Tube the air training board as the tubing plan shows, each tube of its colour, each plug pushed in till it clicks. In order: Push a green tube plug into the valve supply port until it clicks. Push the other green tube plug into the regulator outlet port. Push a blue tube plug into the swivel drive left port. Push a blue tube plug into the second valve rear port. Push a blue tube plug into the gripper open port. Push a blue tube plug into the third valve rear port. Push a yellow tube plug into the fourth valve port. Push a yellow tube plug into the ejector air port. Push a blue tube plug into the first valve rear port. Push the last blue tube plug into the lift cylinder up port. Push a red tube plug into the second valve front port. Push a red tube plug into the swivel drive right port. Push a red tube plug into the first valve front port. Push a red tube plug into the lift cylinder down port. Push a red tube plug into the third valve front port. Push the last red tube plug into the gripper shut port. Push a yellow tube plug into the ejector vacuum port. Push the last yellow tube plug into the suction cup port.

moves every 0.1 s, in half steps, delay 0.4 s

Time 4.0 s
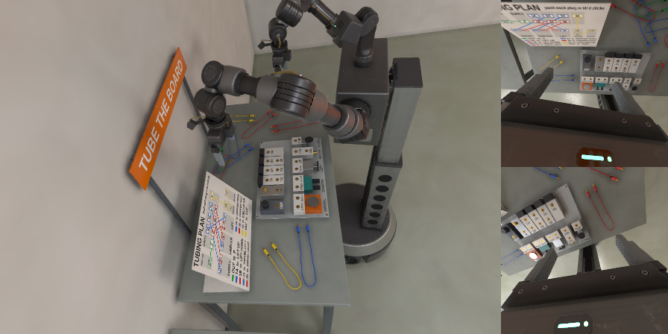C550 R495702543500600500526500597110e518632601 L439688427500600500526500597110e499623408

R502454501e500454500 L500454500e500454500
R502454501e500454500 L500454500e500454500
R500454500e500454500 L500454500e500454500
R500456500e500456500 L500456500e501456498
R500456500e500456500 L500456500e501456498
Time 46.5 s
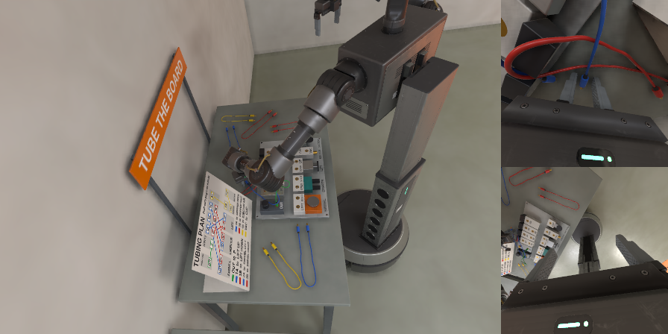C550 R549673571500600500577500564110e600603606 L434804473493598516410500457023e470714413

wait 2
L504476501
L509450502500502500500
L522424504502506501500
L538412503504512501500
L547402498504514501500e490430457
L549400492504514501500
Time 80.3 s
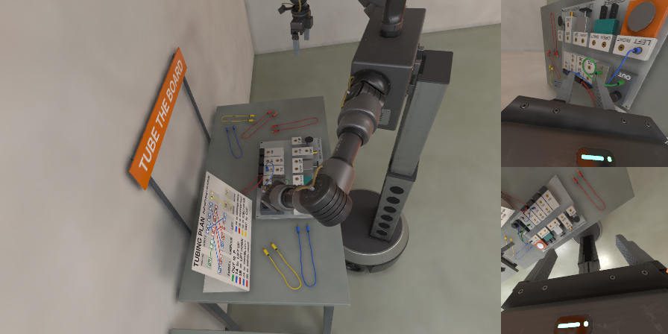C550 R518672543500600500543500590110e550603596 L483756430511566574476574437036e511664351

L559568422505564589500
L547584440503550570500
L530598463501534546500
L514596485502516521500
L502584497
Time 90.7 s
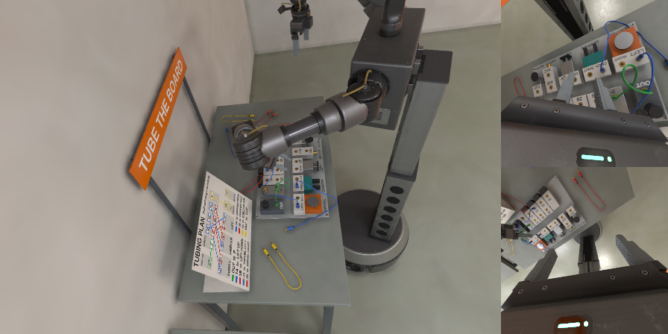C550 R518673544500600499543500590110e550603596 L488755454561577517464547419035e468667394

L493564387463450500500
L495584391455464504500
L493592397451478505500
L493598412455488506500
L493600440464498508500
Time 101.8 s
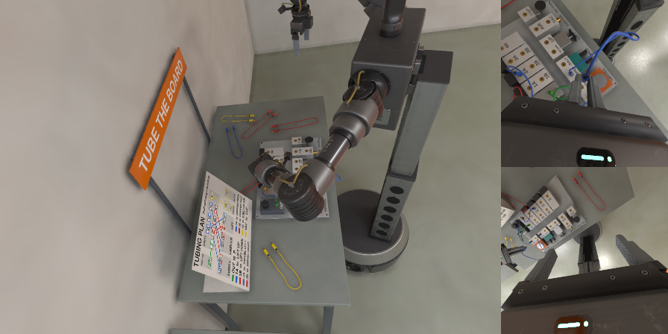C550 R518673543500600500543500590110e550603596 L495755443549574545560509421011e489676367

L420544613496490502500
L419550607494488505500
L420554600493488510500
L433564582490492510500
L449574561490496507500
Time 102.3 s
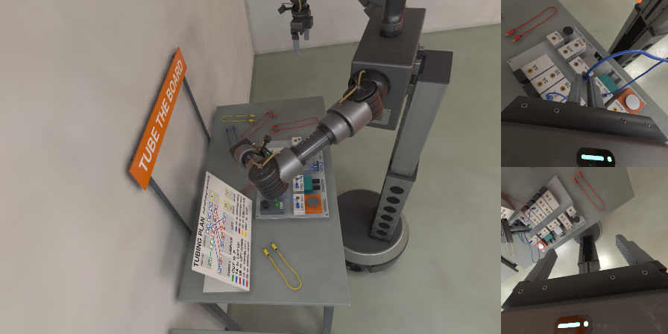C550 R518673543500600500543500590110e550603596 L480760474556568547561505421011e471686395

L470578533489500504500
L488574513490500503500
L498560499493500502500
L501544496496500502500
L498524496
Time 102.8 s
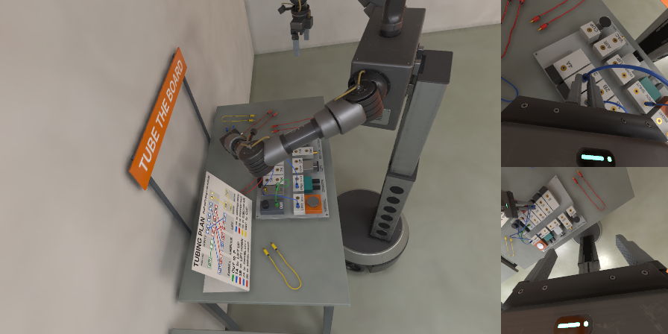C550 R518673543500600500543500590110e550603596 L464775495550573546566502425011e464694422

hold
L500502500
hold
hold
hold
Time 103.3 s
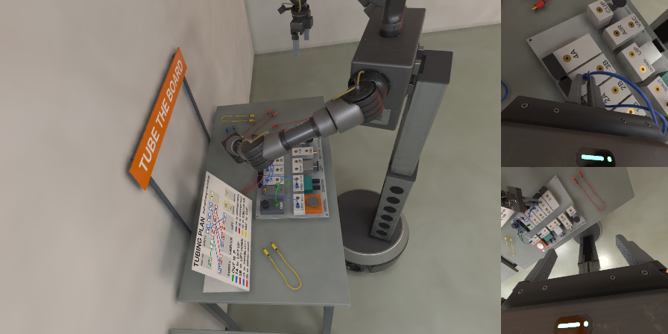C550 R518672543500600500543500590110e550603596 L463787496549576543565500424011e465698428

hold
hold
L502502501501500498500
L502504504502500497500
L503508502502500497500
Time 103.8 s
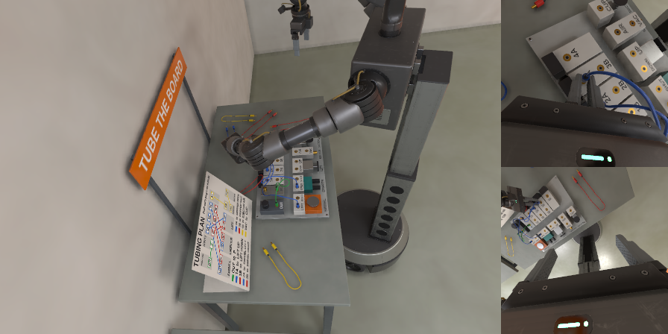C550 R518673543500600500543500590110e550603596 L463787496549576543565500424011e465698428

L502510501
L500510500
L500510500
L500512500
L500514500
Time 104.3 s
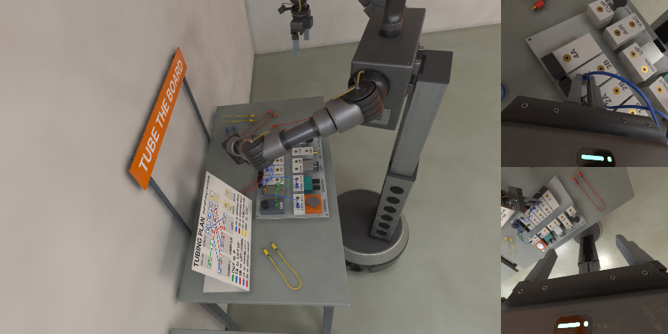C550 R518673543500600500543500590110e550603596 L464788496551574544565500424011e466699429

L500516500
L500516500
L500518500
L500522500
L500526500
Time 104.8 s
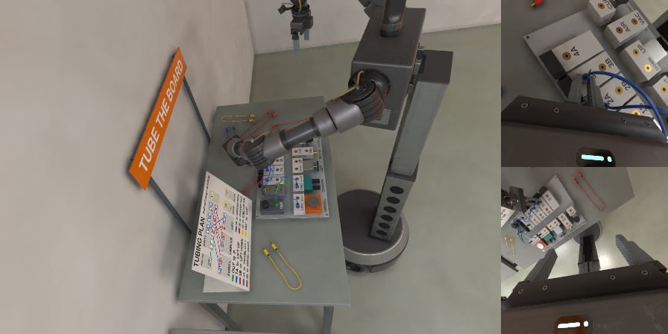C550 R518672543500600500543500590110e550603596 L464790496551574544565500424011e466701431

L499502502498500499500
hold
hold
L499502502500500500500
hold
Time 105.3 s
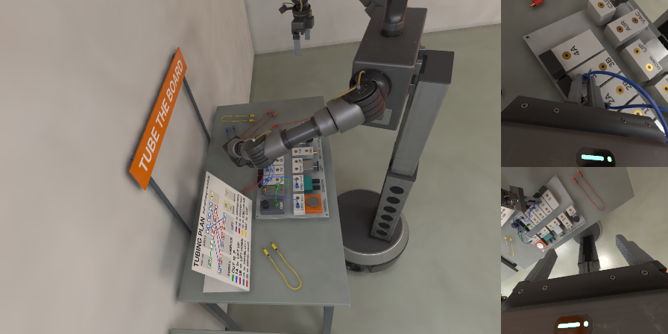C550 R519672543500600500543500590110e550603596 L464791496551574545565501424011e466701431

hold
L500506500499498502500
L500510500
L502512501
L502516501
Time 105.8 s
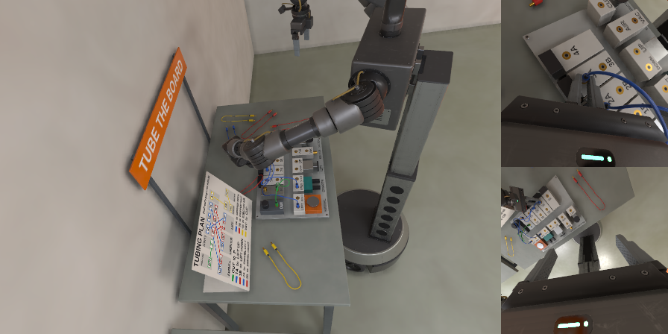C550 R518672543500600500543500590110e550603596 L464790496551574544565500424011e466701431

L500518503
L500522503
hold
hold
hold
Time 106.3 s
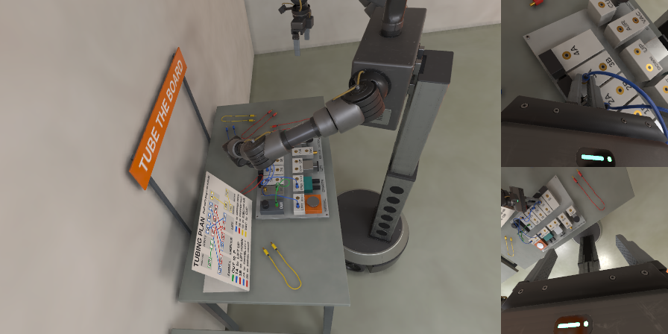C550 R519672543500600500543500590110e550603596 L464791496551574544565501424011e466701431

L500514503497500500514
L500508503497500500508
L500506503
hold
hold
hold
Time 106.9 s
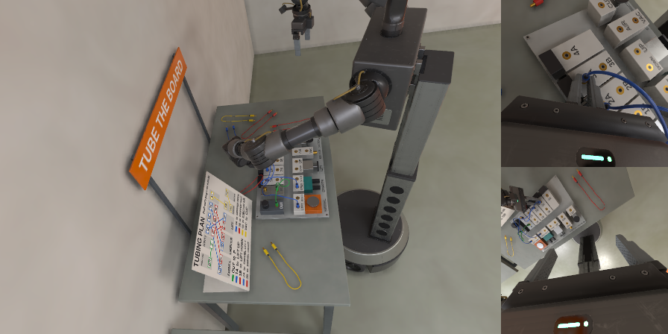C550 R519672543500600500543500590110e550603596 L464791496551574545565501424011e466701431

L495502506
L495498506
L495496506
hold
hold
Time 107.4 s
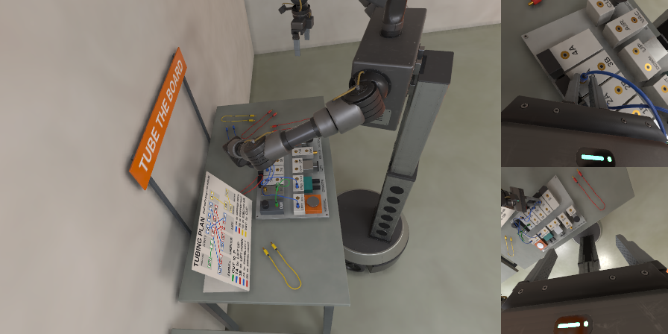C550 R518672543500600500543500590110e550603596 L464791496551574544565500424018e466701430

hold
L496498505502498501482
hold
L496500502
L496500502500500500500
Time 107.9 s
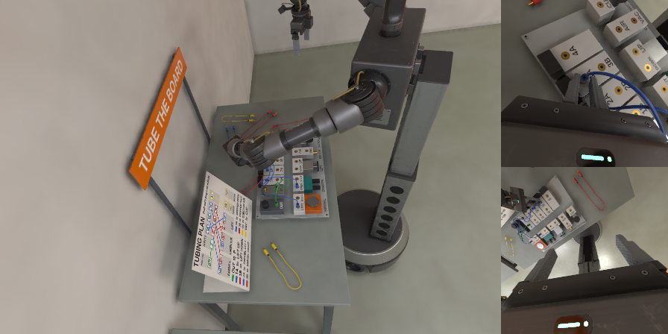C550 R518672543500600500543500590110e550603596 L464790496551574543565500424018e466701430

hold
hold
hold
hold
L498504499
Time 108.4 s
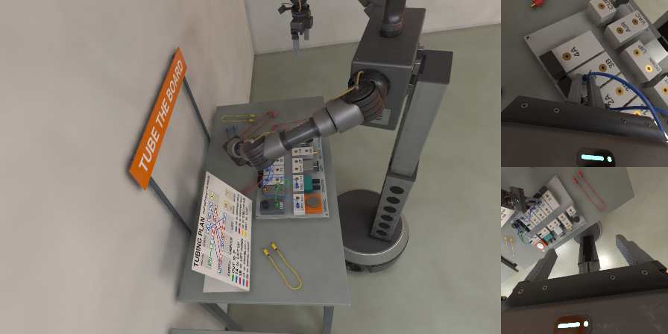C550 R518672543500600500543500590110e550603596 L464790497551574544565500424012e466701431

L498508499
L498512499
L500516497
L500520497
L500522497
L498524499
L498528499
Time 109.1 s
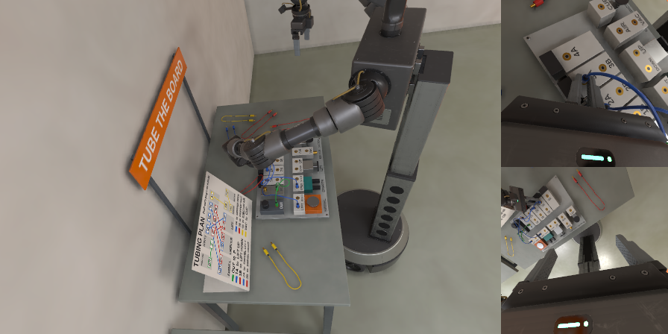C550 R519672543500600500543500590110e550603596 L464790496551573545565501424012e466701431

hold
hold
hold
L498522499494498501524
L498516499
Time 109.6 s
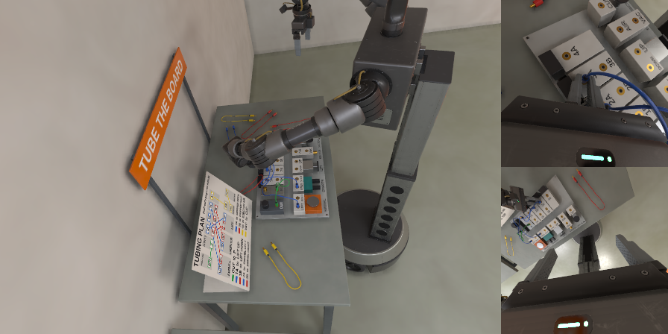C550 R519672543500600500543500590110e550603596 L464791496551573545565502424011e467702432

hold
hold
L485512514
L483508512
L478496509
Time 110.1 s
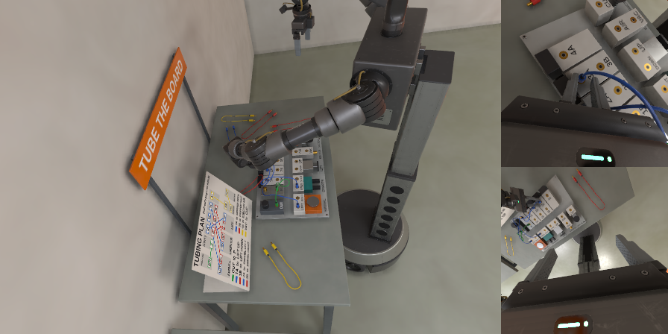C550 R520672542500600500543500591110e550603596 L465791494551574544565501424032e467702430

L473478502
L462440494500498503500
L456402479502498504500
L472382457506502509500
L492378434512508517500
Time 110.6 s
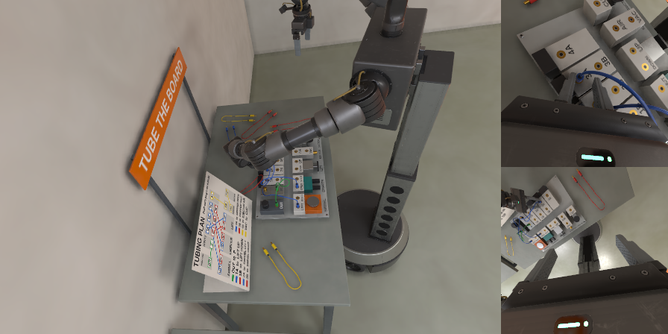C550 R519672543500600500543500590110e550603596 L465791494552574543565499424032e467701430

R506498495 L517396405524520535500
L534424385533530550500
L543450372534536561500e586450312
L543462372533538565500e604452328
L540468370531540568500e621454343
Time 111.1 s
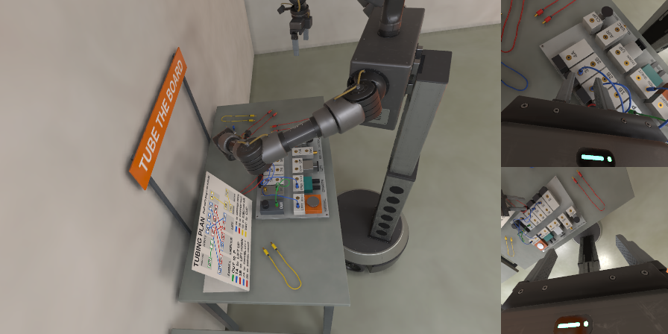C550 R518672543500600500543500590110e550603596 L459764483545576547560514421035e466685407

L535474366526540572500e634452358
L525496366520540573500
L512520364516540575500
L501544363511540576500
L489556364506538575500
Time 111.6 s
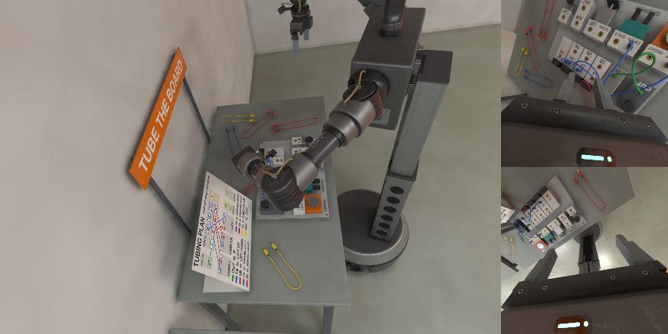C550 R518672543501600500543500590110e550603596 L467755454520579557517555418035e485675371

L487562365501536576500
L488562363497534578500
L491564363492534577500
R502500501 L493566367489530574500
L491572386486526565500
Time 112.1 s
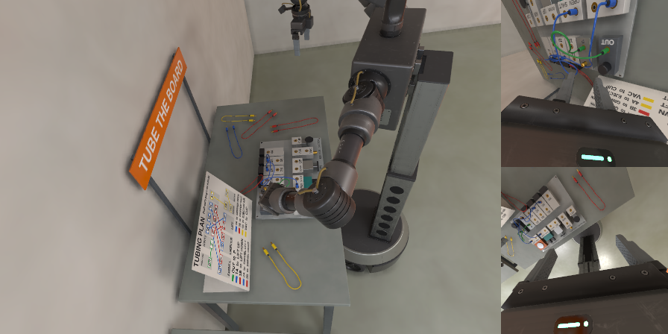C550 R518672543500600500543500590110e550603596 L468762421490576565454554430035e513666350

L493578417487520550500
L495582456493512530500
L500582487498504513500
L501568506e480582530
L501550508e496558519
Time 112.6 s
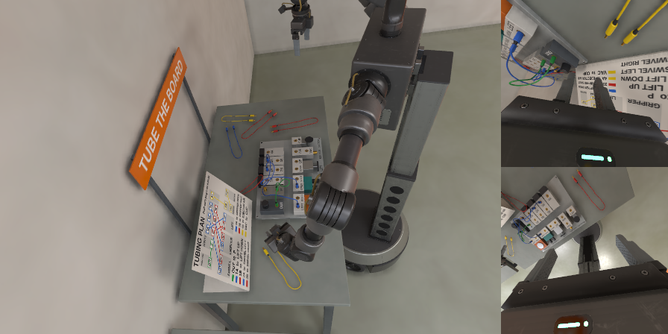C550 R518672543500600500543500590110e550603596 L465780387462566565416505446035e511673352

L502528504
hold
hold
hold
hold
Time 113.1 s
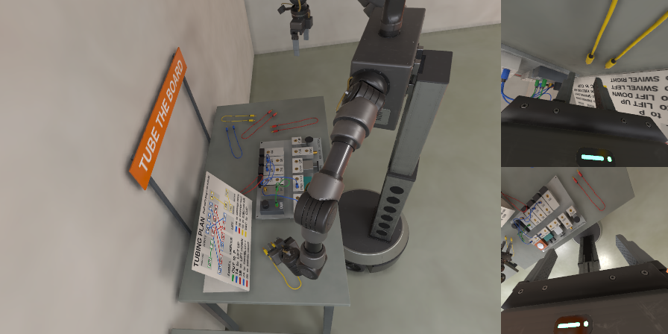C550 R518672543500600500543500590110e550603596 L465794386460564565415500448035e506690358

hold
L498520499500500500493
L495540496
L496548499
L496540499500498500500
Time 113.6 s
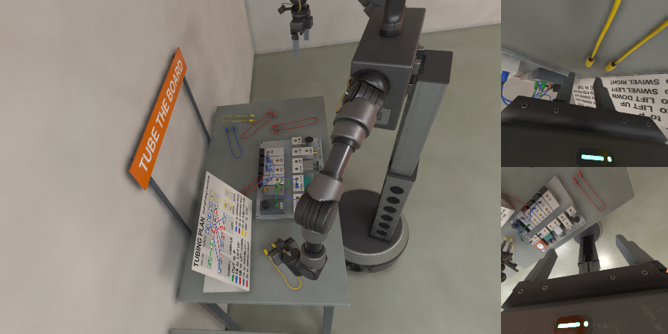C550 R518673543500600500543500590110e550603596 L465795386460564565415500448035e506690358

L498524499
hold
hold
hold
hold
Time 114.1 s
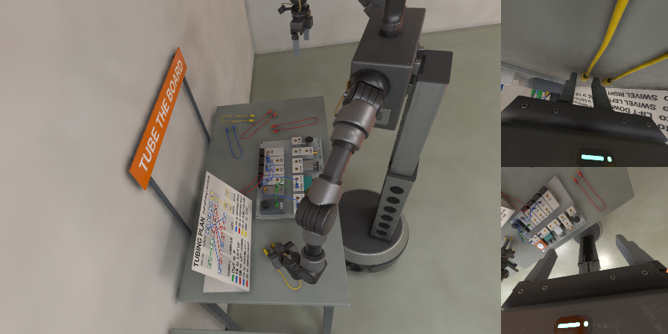C550 R518672543500600500543500590110e550603596 L464803385460564565415500447028e507702362

hold
hold
L502502501498500499472
hold
hold
L500502500
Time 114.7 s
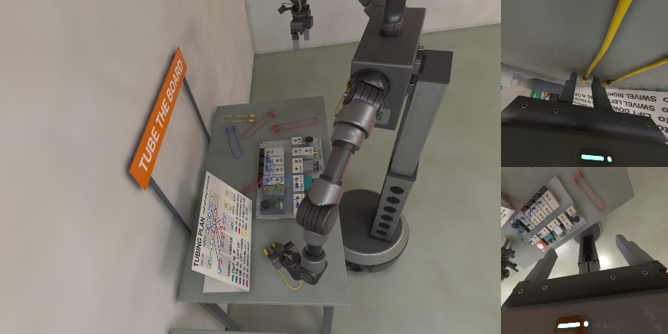C550 R518673543500600500543500590110e550603596 L464803385459564565415500447028e507702362

hold
hold
hold
hold
L498480499501500498500
L497452500506502495500
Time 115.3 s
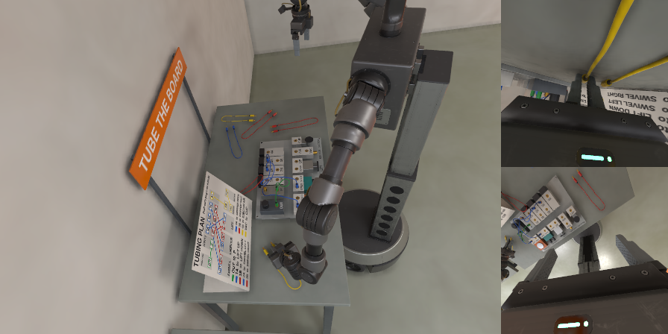C550 R518672543500600500543500590110e550603596 L464803385459564565415500447011e507701362

L498416499518504486500
L499392502530506477500
L492370497534506475500
L481356496534506475500
L466352495528504479500
L454354501523502482500
L450358510519502484500
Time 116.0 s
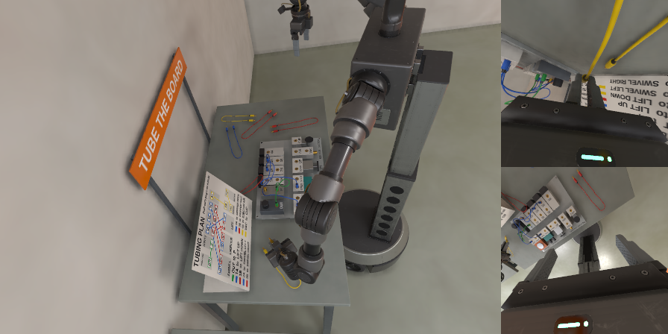C550 R518673543500600500543500590110e550603596 L464790385466561572415513449011e507690358

L453358520516502485500
L458356529516502485500
L466358535517502488500
L475366534516504489500
L481370528514504491500
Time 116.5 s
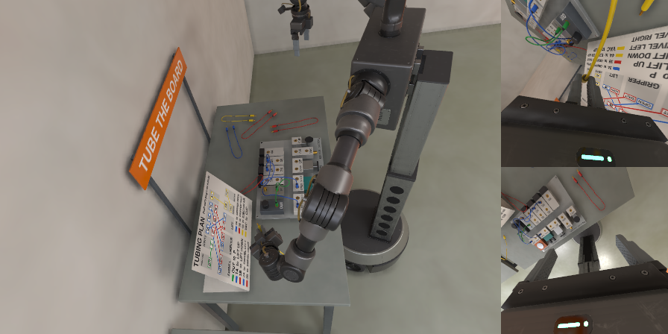C550 R518673543500600500543500590110e550603596 L455755385478548585418538457011e512670351

L486376519512504491500e530466493
L492380511513502492500e533474492
L496380505512500494500
L500382503512500497500
L497380510514500498500
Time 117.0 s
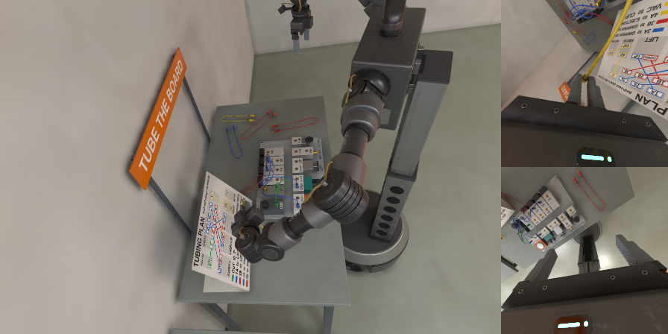C550 R518673543500600500543500590110e550603596 L447718393485538591423553465011e521653348

L493380520518500496500
L486384532520500493500
L479388544523502492500
L472398564525506486500
L470410580527508480500
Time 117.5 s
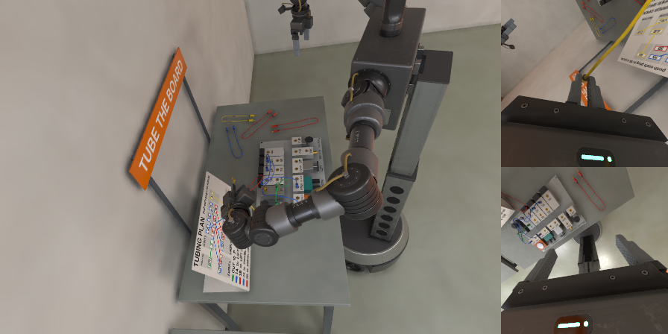C550 R518672543500600500543500590110e550603596 L446689395487529595425560471011e528649346

L474430591528510473500
L482452594523512470500
L490474593518512466500
L494486591515512466500
L500496590513514462500
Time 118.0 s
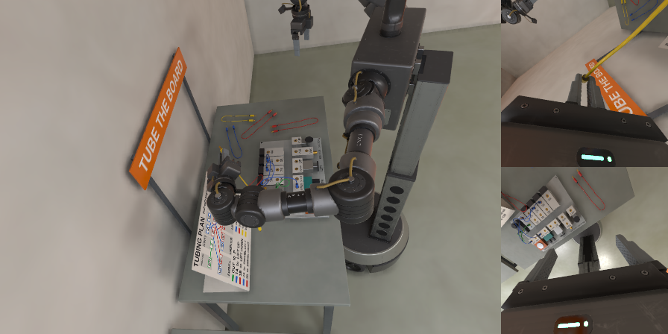C550 R518672543500600500543500590110e550603596 L442665407492512599431571485011e523654347

L500502590512514461500
L499506592510514457500
L497506593508512456500
L497506593507510458500
L496506592506508459500
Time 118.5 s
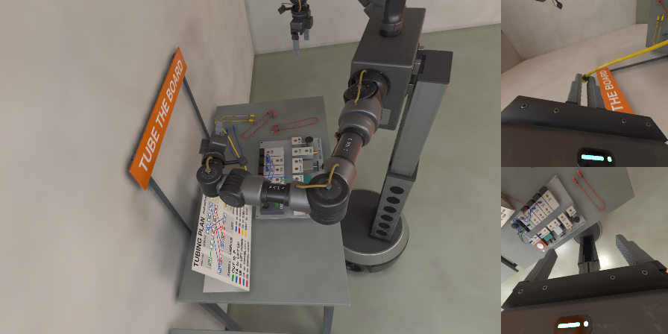C550 R518672543500600500543500590110e550603596 L439658432505497600457590505011e508663352

L490506590506506459500
L481508586506502459500
L466510582506496459500
L452510577503490460500
L441510568503484460500e460512537
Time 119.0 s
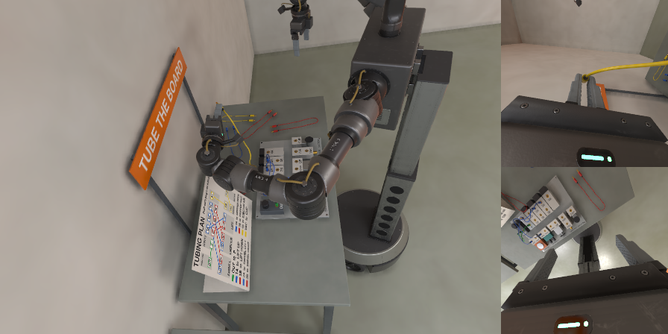C550 R518673543500600500543500590110e550603596 L439660455512488598493599513011e496668360

L431508558504480461500
L424506551506478462500
L420506547506476462500
L416508545506474465500
L416514545508472463500
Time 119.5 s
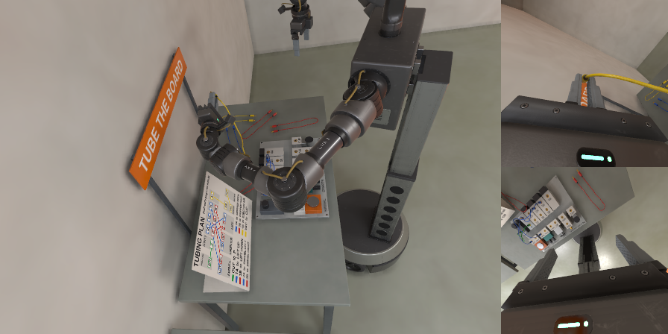C550 R518673543500600500543500590110e550603596 L428662474501482598526595518011e486673370

L416522545509472462500
L419534544509472462500
L422556547508470456500
L430578547507468450500
L443598542507468448500e481530546
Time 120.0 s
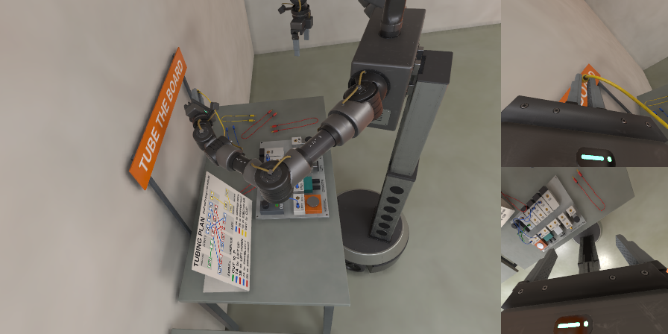C550 R518673543500600500543500590110e550603596 L409665486475480595550581531011e477678381

L456610535506468449500
L467612528505468454500
L472616524504468455500
L478618519505466456500
L486616512504466461500
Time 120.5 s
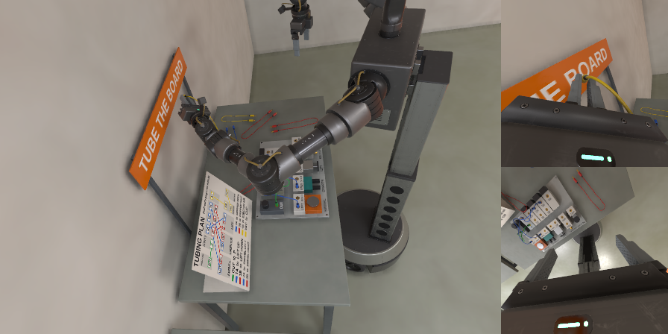C550 R518672543500600500543500590110e550603596 L392682498446490584568554550011e471685394

L497618510503468462500e501544538
L508618509502468464500e502542537
L528618509503466462500e508544533
L551616509503466462500e514550528
L584602511504470465500e518550519
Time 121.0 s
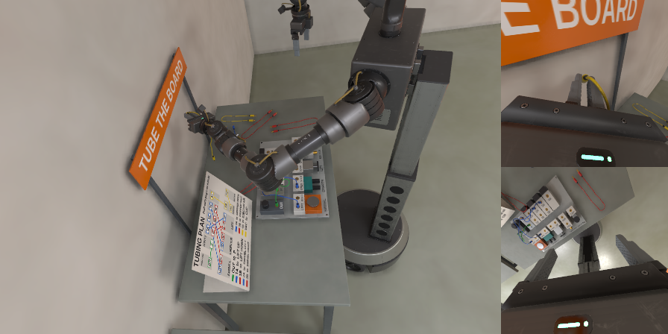C550 R518673543500600500543500590110e550603596 L386710503426511566566527570011e471697404

L609586512504474468500e523548510
L628566509504476468500e525544504
L638552506503480470500e526542502
L644542505502482471500e524540505
L644540505500482473500e522538514
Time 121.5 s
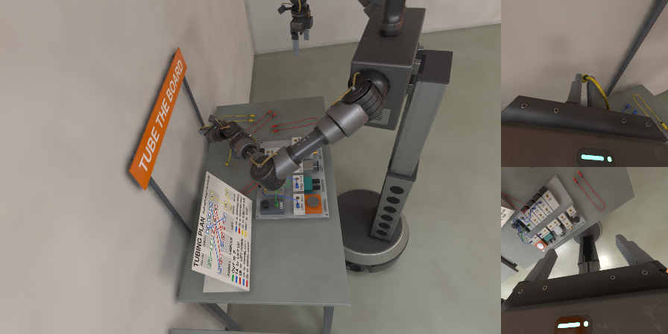C550 R518673543500600500543500590110e550603596 L396736505418532547552508585011e473707409

L640544510499482472500
L635552517497482470500
L628564523497482470500
L620574527494482471500
L602586527489480474500
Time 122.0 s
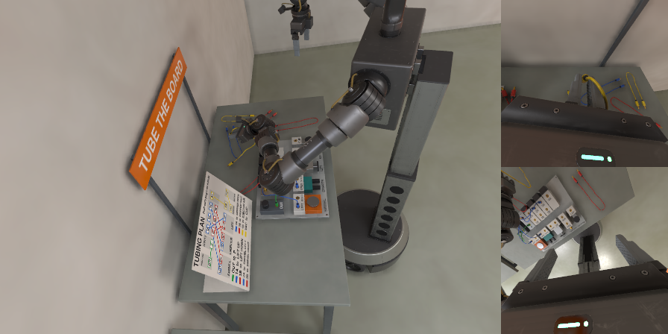C550 R518672543500600500543500590110e550603596 L429749506421551533536494593011e479717410

L577592521484478481500
L544590511484480488500
L519582504489486492500
L504566498494492495500
L500546497
